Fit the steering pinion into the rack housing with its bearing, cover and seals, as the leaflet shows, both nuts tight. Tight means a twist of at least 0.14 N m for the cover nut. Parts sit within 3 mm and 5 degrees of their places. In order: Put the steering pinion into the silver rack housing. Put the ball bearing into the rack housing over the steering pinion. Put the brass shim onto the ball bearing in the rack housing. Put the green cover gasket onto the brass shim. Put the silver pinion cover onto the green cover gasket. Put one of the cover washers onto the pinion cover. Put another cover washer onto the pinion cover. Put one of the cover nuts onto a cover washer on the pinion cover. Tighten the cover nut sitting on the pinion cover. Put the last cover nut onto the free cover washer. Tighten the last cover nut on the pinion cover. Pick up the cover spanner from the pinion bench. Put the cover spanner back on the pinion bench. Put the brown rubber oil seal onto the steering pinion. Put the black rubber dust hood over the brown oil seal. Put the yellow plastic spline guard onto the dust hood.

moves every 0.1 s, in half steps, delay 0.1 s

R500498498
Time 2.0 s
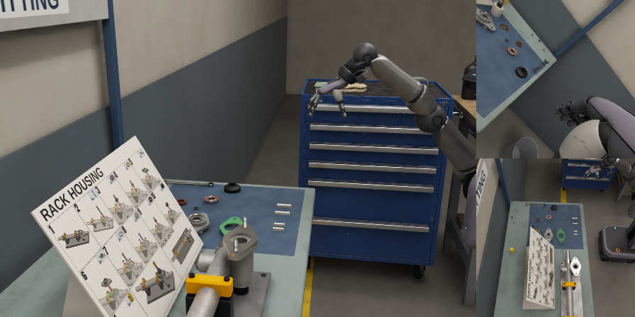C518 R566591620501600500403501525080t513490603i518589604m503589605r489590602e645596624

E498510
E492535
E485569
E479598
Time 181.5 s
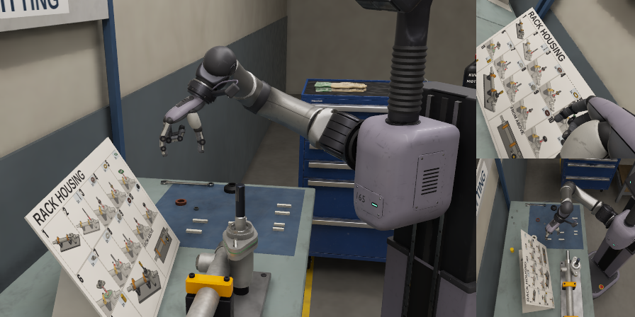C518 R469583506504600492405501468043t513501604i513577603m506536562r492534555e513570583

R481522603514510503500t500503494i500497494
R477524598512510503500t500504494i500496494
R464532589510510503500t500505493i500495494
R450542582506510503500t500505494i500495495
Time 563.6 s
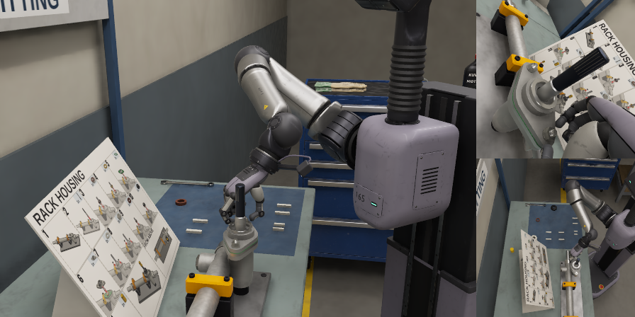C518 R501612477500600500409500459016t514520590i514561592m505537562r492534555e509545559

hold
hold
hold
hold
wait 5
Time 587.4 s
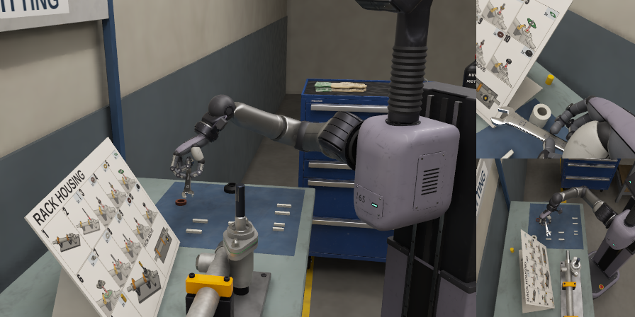C518 R467614546507592461400506496002t515528591i516548592m505538553r491536547e548603601

R505524492500508500500
R509534491500508500500
R511542493500510500500
R513546493500510500500e524520496
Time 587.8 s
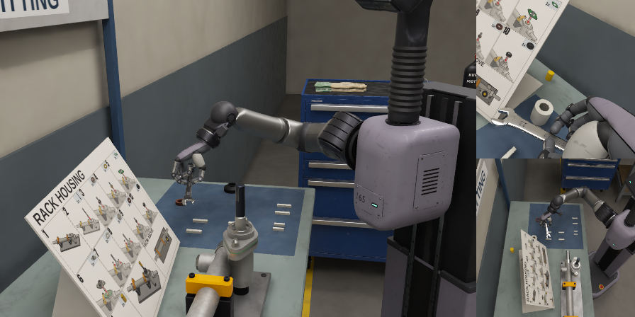C518 R468619545505592461400506500002t515528591i516548592m505538553r491536547e550604601

R515548493500512500500
R515548491500510500500
R513550489500510500500
R509546491500508500500
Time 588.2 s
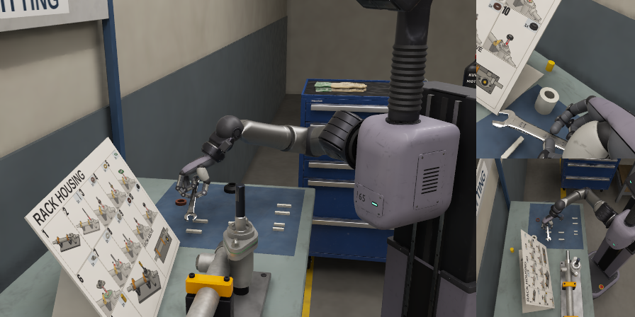C518 R470628544503592460400506507002t515528591i516548592m505538553r491536547e554607601

R507544495500506500500
R504538496
R504532498
R502526500
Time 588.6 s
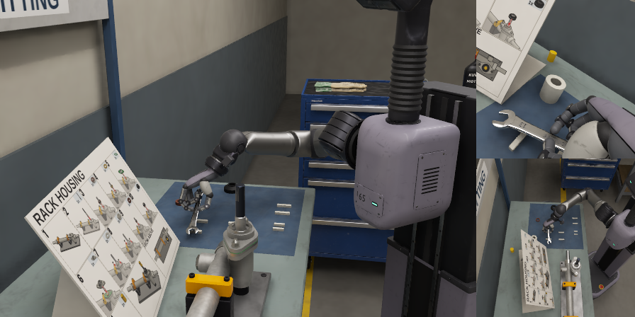C518 R471636543501592460401506511002t515528591i516548592m505538553r491536547e557608601

R500520500
R500514498
R498510498
R500508498
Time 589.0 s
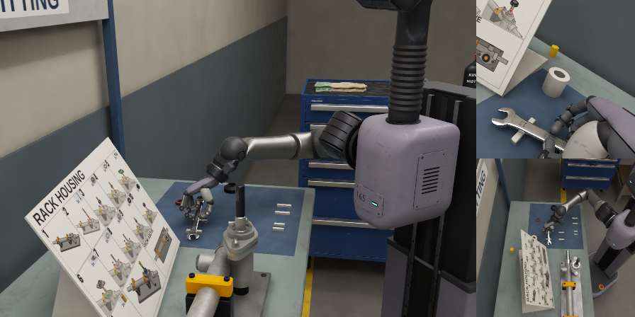C518 R472640543501592460401506511002t515528591i516548592m505538553r491536547e558608601

R500508498
R500508498
R500508498
R500508498t500503499i500497500
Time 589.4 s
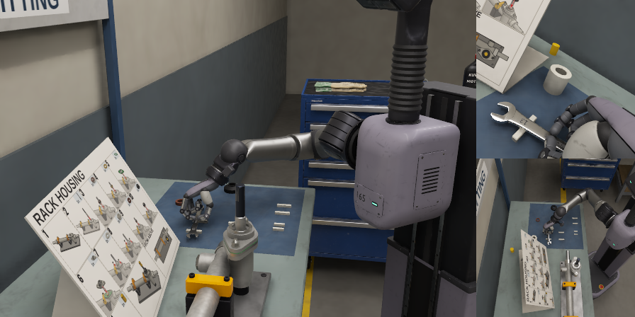C518 R471642543501592460401506511000t515531589i517545590m505538553r491536547e558609601

R500506498t499500501i499500502m500499510r501498509
R500504498t499502502i499499502
R500504498t499503501i500499501
Rt500504501
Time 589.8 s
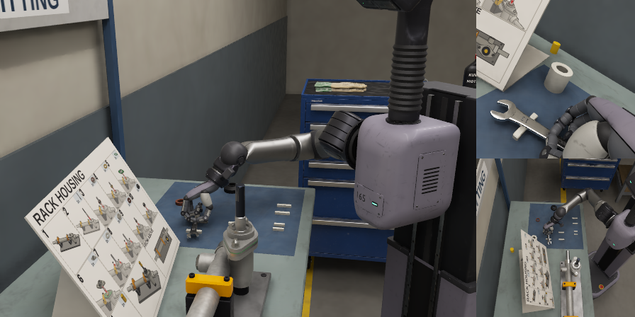C518 R471643543501592460401506511000t515533590i516543591m505536560r492534553e558609601

R498506498t500501500
Rt500503498i500496498m500500498r500500499
Rt500504497i501495497m500500497r500500497
hold
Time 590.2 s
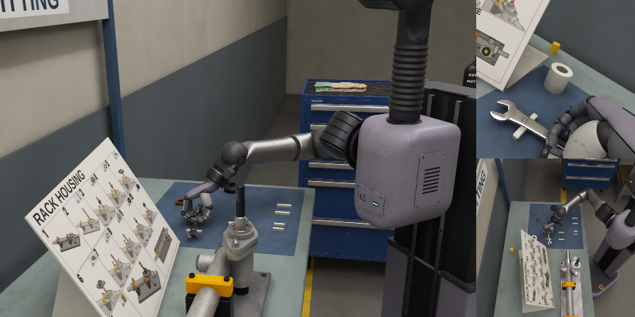C518 R471643543501592460401505511000t515534590i516543591m505537561r492534555e558609601

R500504498m500500497
R500498498r500500498
R498492500502500498500m500500498r500500498
R498484500506500499500t500503499i500498499m500499500r500500499
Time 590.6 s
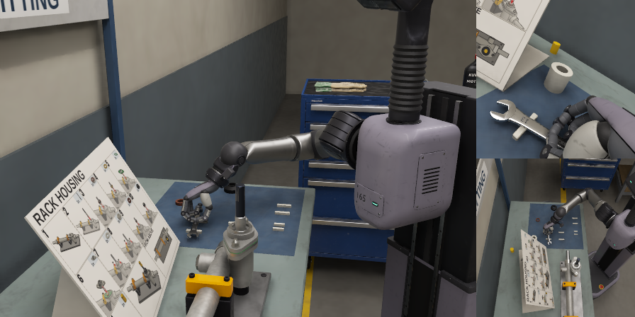C518 R471643543501592460401506511000t515534590i517542590m505537558r492534552e558609601

R500478498512500501500t500499500i499503500m500500503r500500502
R503478492522498502500t500494501i499509501m500500505r500500504
R501482490528496503500t500496501i499506501
R499484488534496501500t499491502i498510501
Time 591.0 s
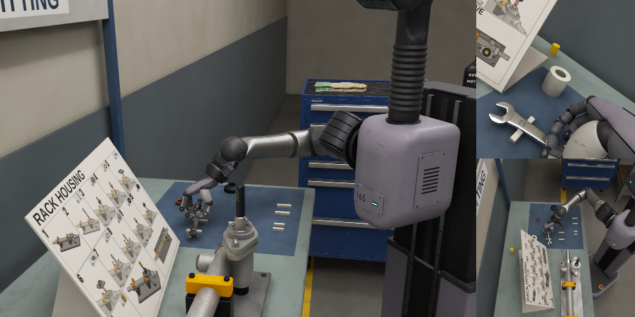C518 R471640543501595469401504510000t515531590i516548591m505536561r492534554e556607601

R499486490534496501500t500496500i499504500
R501486490534496501500t499491501i498508500
R501488490530498501500t500497499i499502500
R501490490526498500500t499493500i499506500
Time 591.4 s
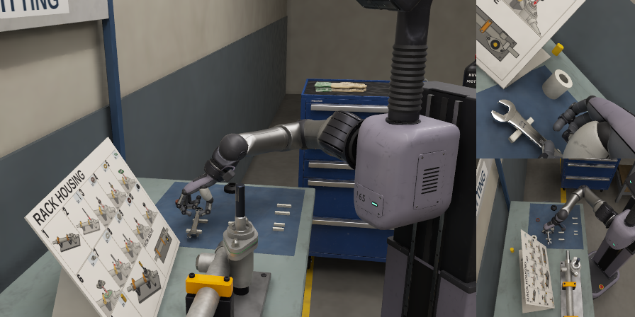C518 R471638542501599489400502509010t514523591i514556592m505537562r492534555e548601602

R501492492518498500500
R501494494512498501500t500496500
hold
Ri500501500
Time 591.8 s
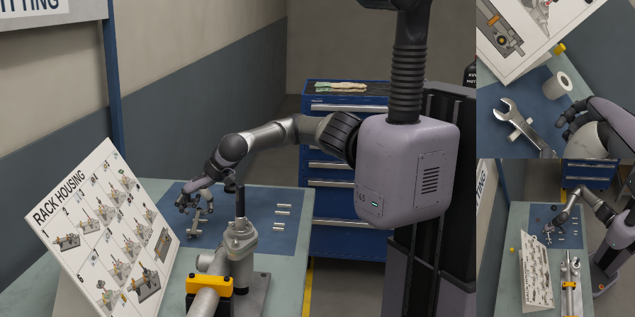C518 R471637542500600500400500508017t514518591i514560592m505537562r492534555e542597601

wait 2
Ri500501502
Rt500495506i500507508m499501510
Rt500485513i501517513m499508527
Rt499477512i503523510m499532539
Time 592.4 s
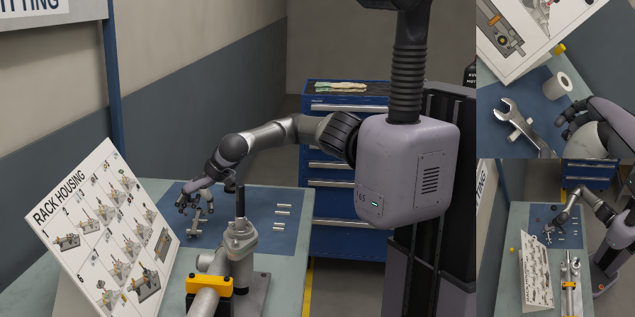C518 R471637541500600501400500508023t514515595i514566598m505536568r492534555e542597601

Rt500477506i505519504m501550531
Rt499486500i503508500m501538515
Rt499493499i504503499m501523502
Rm500510499
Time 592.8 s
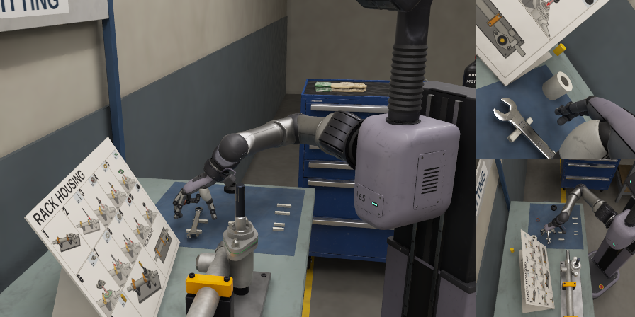C518 R471637541500600501400500508080t513491604i518587605m505582606r492534555e542597601

Ri502503499
R500500500t500504501i501498500m500495500
R500506502500498500500t500512501i500490500m500487500
R497510506500494500500t500516501m500487500
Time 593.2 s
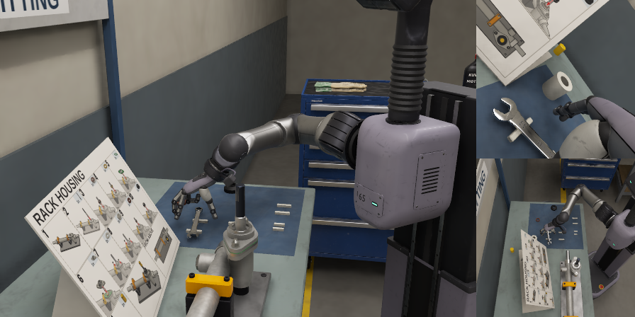C518 R471637542500600501400500508080t513492604i520584606m505585605r492534555e542597601

R498514504t500513500i500493499m500488500
R498516500t500511500i500493499m500488500
R500518498t500513500i500490500m500488500
R500518498t500513500i500489500m500488500
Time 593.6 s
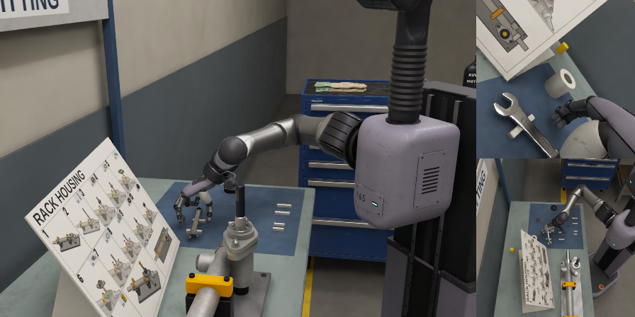C518 R471640542500600501400500505049t513509605i520572605m505568605r492534555e543597601

R500514498t500511500i500488500m500493500
R498508498t500503500i500495500m500495500
Rt500503500i500494500m500497500
R500502498i500498500m500499500
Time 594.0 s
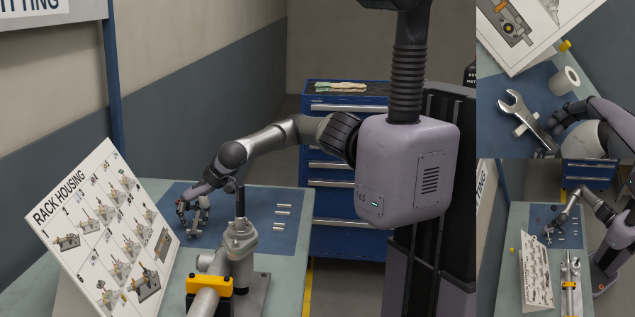C518 R471642542500600501400500505027t513519605i520560606m505559605r492534555e543597601

Rt500506498i500496499m500497499r500500499
Rt500502500m500499500r500500501
Rt500505499i500496499m500497499r500500499
Rt500500501i500499500m501500500r500500501
R500500498t501507498i500497499m500497499r500500499
R500502498t500497501i500502501m500501501r500500501
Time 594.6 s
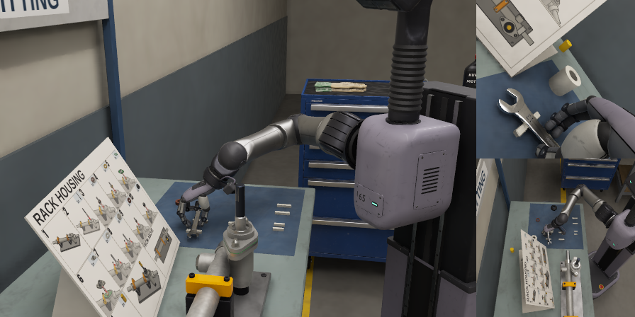C518 R471642542500600501400500505018t513525604i520555605m505555604r492534555e543597601

Ri500502501
hold
hold
Rt500505500i500495500m500495500
hold
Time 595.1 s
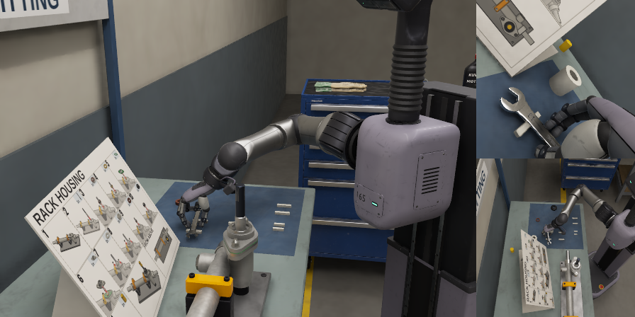C518 R471643542500600501400500505020t513523605i520557605m505556605r492534556e543597601

Rt500506500i500494500m500495500
Rt500505500i500494500m500495500
Rt500505500i500494500m500495500
Rt500505498i500497499m500498499
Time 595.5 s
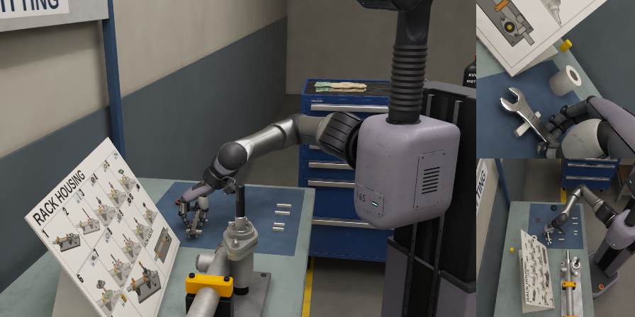C518 R471643542500600501400500505011t513527605i520551606m505551606r492534556e543597601

Rt501513495i499495497m500495497r500500498
Rt502519492i498493497m500493496
Rt502517493i498492497m499493496r500500497
Rt501511495i499493497m499493496
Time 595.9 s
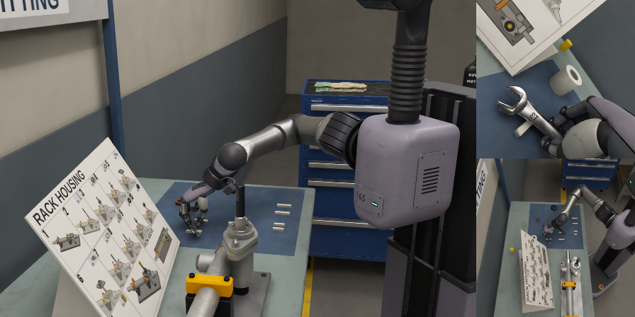C518 R471643542500600501400500505000t513537602i519546604m505546604r492534554e543597601

Rt501510495i499493497m500495497r500500498
Rm500495498r500500498
Rr500500498
Rr500500498
